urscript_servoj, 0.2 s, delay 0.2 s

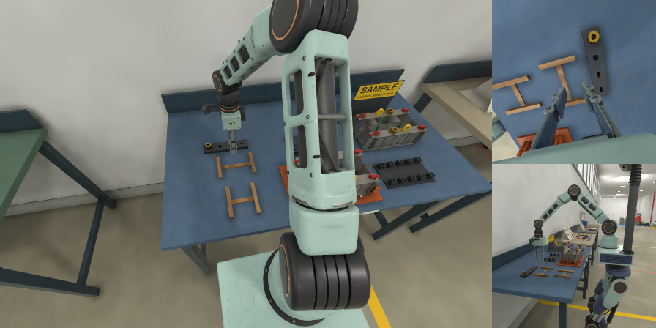R joints 10 44 23 97 -23 45 -65, 546 63 102, -1 0 -100, 100 -2 -1, 36. Torso joints 401. Base. Camera -8 120 728, 58 -12 -81, -20 -98 0
servoj([0.1675, 0.7689, 0.3974, 1.6865, -0.3947, 0.7782, -1.1370])
rq_move(188)
set_torso([0.401])
set_base([0.000, 0.000, 0.0000])

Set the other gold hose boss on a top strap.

servoj([-0.0196, 0.9857, 0.3815, 1.3252, -0.4037, 0.9060, -1.0593])
set_base([0.000, 0.000, -0.0001])
